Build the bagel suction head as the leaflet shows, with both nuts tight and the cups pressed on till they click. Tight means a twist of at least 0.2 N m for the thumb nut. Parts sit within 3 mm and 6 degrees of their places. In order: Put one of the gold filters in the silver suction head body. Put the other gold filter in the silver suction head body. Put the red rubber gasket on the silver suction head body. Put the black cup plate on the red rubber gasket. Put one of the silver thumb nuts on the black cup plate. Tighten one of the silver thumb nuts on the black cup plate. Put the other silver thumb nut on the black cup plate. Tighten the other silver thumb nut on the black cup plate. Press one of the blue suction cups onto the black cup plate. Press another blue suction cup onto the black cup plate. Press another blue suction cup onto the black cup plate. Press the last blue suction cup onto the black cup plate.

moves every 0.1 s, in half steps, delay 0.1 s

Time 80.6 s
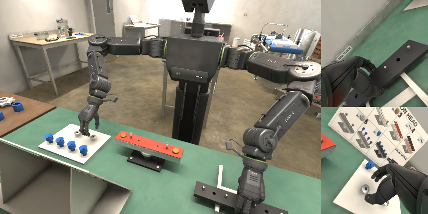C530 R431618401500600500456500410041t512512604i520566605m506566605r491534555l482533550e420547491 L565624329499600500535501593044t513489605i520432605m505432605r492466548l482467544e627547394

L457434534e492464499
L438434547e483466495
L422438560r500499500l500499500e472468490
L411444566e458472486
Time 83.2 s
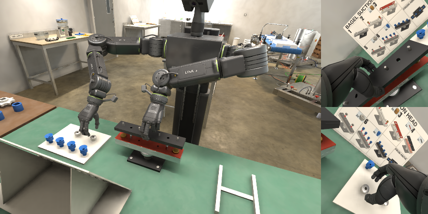C530 R430618401500600500456500410041t512512604i520566605m506566605r491534555l482533550e420547490 L493601379499600500536500593044t513489605i520432605m505432605r492464547l482465543e574534391

hold
hold
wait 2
L501498503
L499500502498502499500
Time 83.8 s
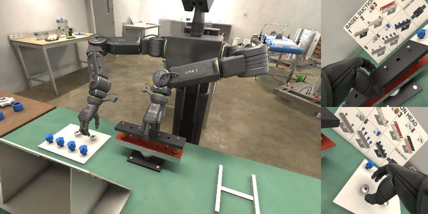C530 R430618401500600500456500410041t512512604i520566605m506566605r491534555l482533550e420547490 L493601379499600500536500593044t513489605i520432605m505432605r492464547l482465543e575534391

L499504502
L502508501
L502510501
L504510502
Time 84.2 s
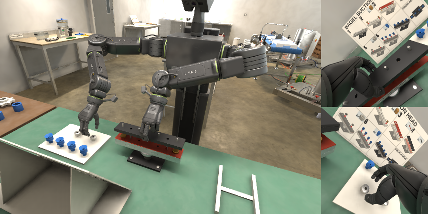C530 R430618401500600500456500410041t512512604i520566605m506566605r491534555l482533550e420547490 L493602379500600499536501593044t513489605i520432605m505432605r492464547l482465543e574534391

L502510501
L502510501
L503510499
L504510500
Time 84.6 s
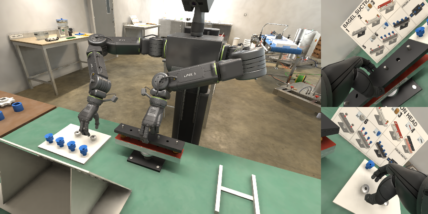C530 R430618401500600500456500410041t512512604i520566605m506566605r491534555l482533550e420547490 L493605378500600499536501593044t513489605i520432605m505432605r492464547l482465543e573536391

L504510502
L504510502
L504508502
L504508502
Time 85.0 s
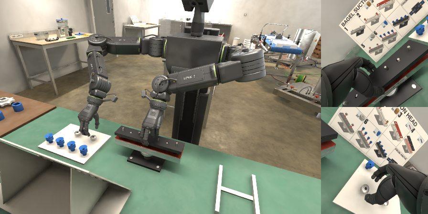C530 R430618401500600500456500410041t512512604i520566605m506566605r491534555l482533550e420547490 L493607378500600499536501593044t513489605i520432605m505432605r492464547l482465543e573537391

L504508502
L504510502
L504510502
L502510501
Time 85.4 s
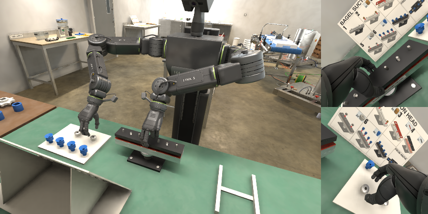C530 R430618401500600500456500410041t512512604i520566605m506566605r491534555l482533550e420547490 L493609378500600499536501593044t513489605i520432605m505432605r492464547l482465543e573538391

L502510501e492502503
L502508501
hold
hold
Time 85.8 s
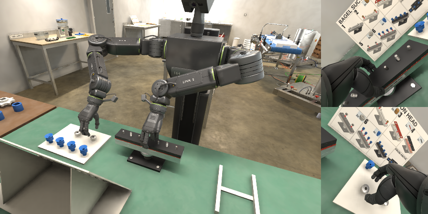C530 R430618401500600500456500410041t512512604i520566605m506566605r491534555l482533550e420547491 L493611378500600499536501593044t513489605i520432605m505432605r492464547l482465543e572539391

hold
R505512498 L503502503t501476495i499511499m500513497
R506524496 Lt500492499i500504500m500505499
R507532499 L503500503t500501500i500499500m500499500
R506534501500500500500 Lt500501500i500499500m500499500
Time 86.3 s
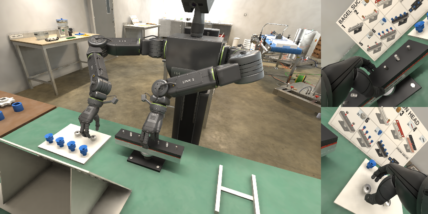C530 R431621401500600500456500410041t512512604i520566605m506566605r491534555l482533550e420548490 L493611378500600499536501593046t513489604i520431605m505431605r492464547l482465543e572539391

R506532502 L502498501t500502500i500499500m500499500
R502528501 L504496502t500502500i500498500m500498500
R502518501 L509484499t500507500i500495500m500495500r500501501l500500501
R502508501500500500500 L520472498t500510500i500490500m500490500l500500502
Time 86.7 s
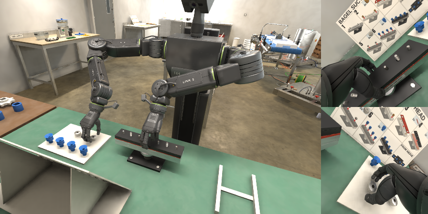C530 R431627401500600500456500410041t512512604i520566605m506566605r491534555l482533550e421551488 L493611378500600499536501593051t513492605i520429605m505429605r492464547l482465543e572539391

L542462488t500508500i500493500m500493500r500501505l500502504
L565460476t500503500i500498500m500497500r500501504l500501502
L589456466l501501504e589468490
L607454459503498499500r500500502l501501503e605466493
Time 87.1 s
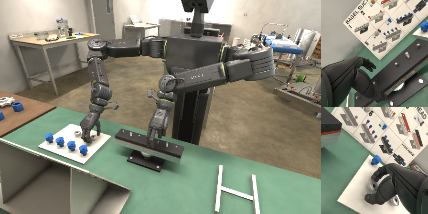C530 R431628401500600500456500410041t512512604i520566605m506566605r491534555l482533550e421551487 L501604376500600499536501593067t512501605i520421605m505421605r492466551l481466546e579535390

L617456457503496499500e616468500
L621458456r500500502l500500501e619476507
L621462456501496498500l500500501e619484516
L623462457r500500502e621488524
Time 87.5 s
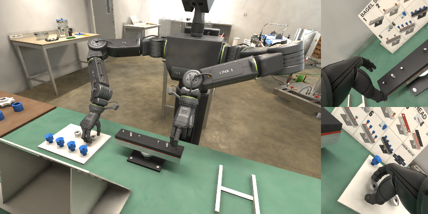C530 R431628401500600500456500410041t512512604i520566605m506566605r491534555l482533550e421551487 L521597368499600499535501594066t512500605i520422606m505421605r492466553l482467549e600530389

L624466455501496498500e617494531
L625468453e613500536
L622476454500496500500e606508541
L619482455e597514544
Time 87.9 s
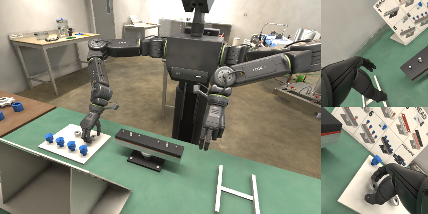C530 R431628401500600500456500410041t512512604i520566605m506566605r491534555l482533550e421551487 L543591360500600500533500594066t512500605i520422606m505421605r492466555l482467550e621528395

L604492462
L585500469
L556508481
L533512490
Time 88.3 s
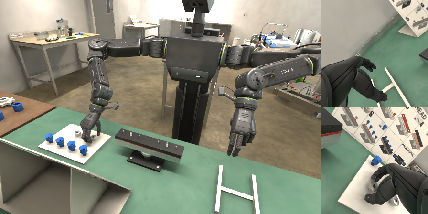C530 R431627401500600500456500410041t512512604i520566605m506566605r491534555l482533550e421551487 L561590353499600500532500595066t512500605i520422606m505421605r492466555l482467550e637531402

L514510497
hold
L502500501
hold
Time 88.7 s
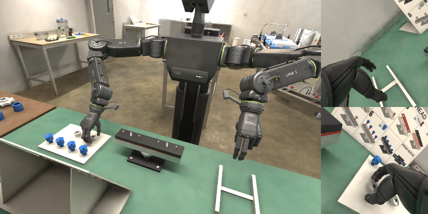C530 R431628401500600500456500410041t512512604i520566605m506566605r491534555l482533550e421551487 L563591352500600500532500595066t512500605i520422606m505421605r492466555l482467550e640533404

hold
hold
hold
L498500504
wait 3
Rt500503500i500497500m500497500
Rt500509500i500491500m500491500
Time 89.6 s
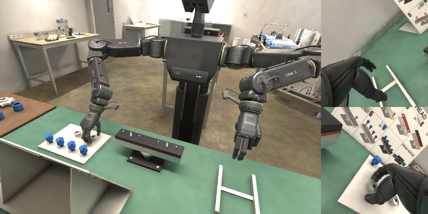C530 R431628401500600500456500410041t512512604i520566605m506566605r491534555l482533550e421551487 L563591352500600500532500595066t512500605i520422606m505421605r492466555l482467550e640533404

Rt500512500i500488500m500488500
R499498502t501503500i499498500m500498500
Rt501509498i499495499m499496498r500500499l500500499
Rt501516496i499493498m499492497r500500497l501500498
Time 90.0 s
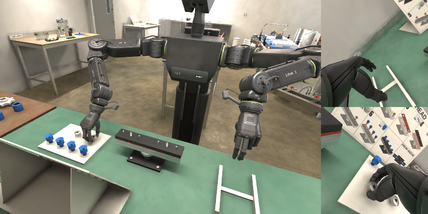C530 R431628401500600500456500410024t512521605i520557606m506558606r491534555l482533550e421551487 L563591352500600500532500595066t512500605i520422606m505421605r492466555l482467550e640533404

Rt502519494i499490497m499490496
R502498501t501517495m500490497r500500498l501500498
Rt500511497i499495499m500492498r500500498l500500498
Rr500500498l500500498
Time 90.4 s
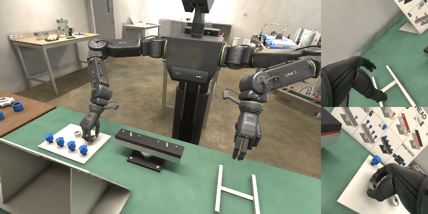C530 R431628401500600500456500410019t513524604i520554605m505557605r491534553l483533548e421551487 L563591352500600500532500595066t512500605i520422606m505421605r492466555l482467550e640533404

R500498500r500500498l500500498
Rr500500498
Rr500500498l500501498
R502486501
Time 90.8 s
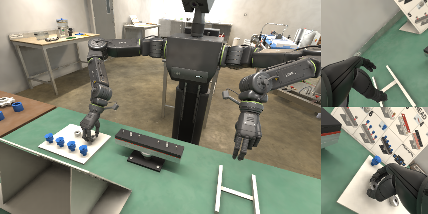C530 R431627400500600500456500410019t513524604i520555605m505557605r492534550l482533545e421551487 L563591352500600500532500595066t512500605i520422606m505421605r492466555l482467550e640533404

R504470502
R512446498r500501499l500501499
R522428494e500470500 Le498498499
R545414487500496500500
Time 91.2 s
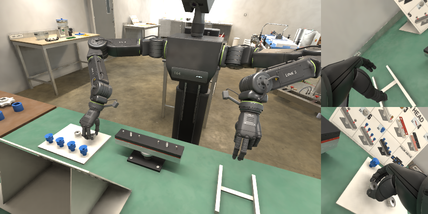C530 R432623400500600500456500410019t513524604i520555605m505557605r492534549l482534544e420550488 L563591352500600500532500595066t512500605i520422606m505421605r492466555l482467550e640533404

R568410479500494500500t500512496i499494498r500501499l500501499
R589420471500490500500t500514495i499493498m500491496
R602434465500488500500t500516495m500490496r500501499
R612450463500488500500t500517495i499493498e523470427
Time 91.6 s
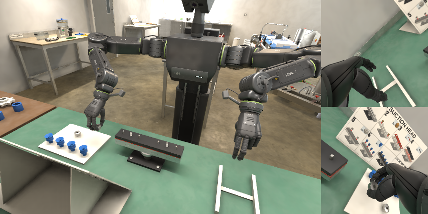C530 R442608396500600500459500409019t513524604i519554605m505557605r492535547l482535543e421544485 L563591352500600500532500595066t512500605i520422606m505421605r492466555l482467550e640533404

R617458461500486500500e531470418
R618464459500486500500m500490496e537472414
R617468461500484500500e541480415
R618474459501484498500e546482413
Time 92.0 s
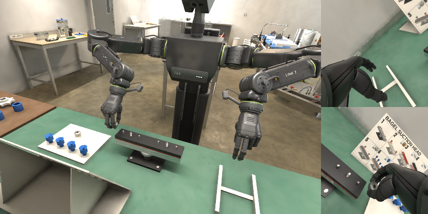C530 R462600389500600500467500406019t513524604i519554605m505556605r492536547l482535543e426539472 L563591352500600500532500595066t512500605i520422606m505421605r492466555l482467550e640533404

R618480457501486498500e556486411
R622488454500486500500e563492409
R622496454498488499500e571498411
R619500455498488499500e575502417
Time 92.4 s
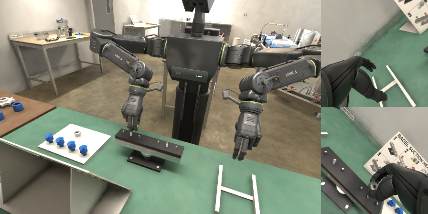C530 R484596381500600501475501403018t513524604i519554605m505556605r492536547l482535543e436536456 L563591352500600500532500595066t512500605i520422606m505421605r492466555l482467550e640533404

R611506459e576508424
R595510467498494499500e571512437
R576516476e557514453
R549520486
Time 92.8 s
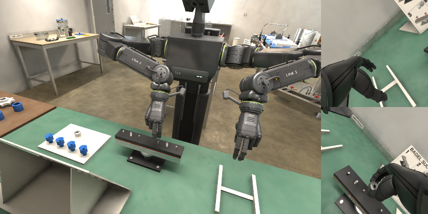C530 R504597373500600501481501402018t513524604i519554605m505556605r492536547l482535543e449536442 L563591352500600500532500595066t512500605i520422606m505421605r492466555l482467550e640533404

R527516494
R509510499t500514496i499495499m500491497
Rt499511497i500496499m501492497
hold
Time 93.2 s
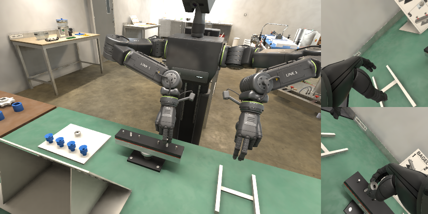C530 R511601371500600500481500402019t513524604i519554605m505556605r492536547l482535543e455538438 L563591352500600500532500595066t512500605i520422606m505421605r492466555l482467550e640533404

hold
hold
hold
R497498503
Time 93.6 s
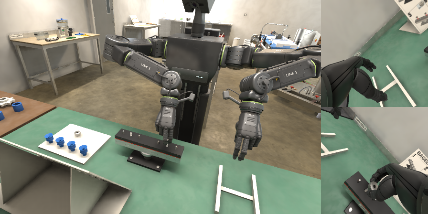C530 R511601371500600500481500402019t512523604i520554605m506557605r492536547l482535543e455539438 L563591352500600500532500595066t512500605i520422606m505421605r492466555l482467550e640533404

Rt501512497m499492497
hold
R498498504
hold
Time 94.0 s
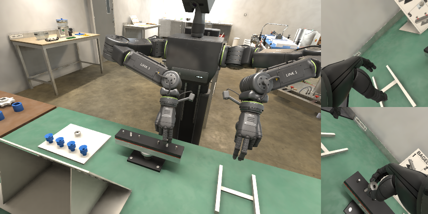C530 R511601371500600500481500402019t512523604i520553605m505557605r492536547l482535543e454539438 L563591352500600500532500595066t512500605i520422606m505421605r492466555l482467550e640533404

hold
R500500504
R502502505
R503504508
R501506507t502512497
R499508506
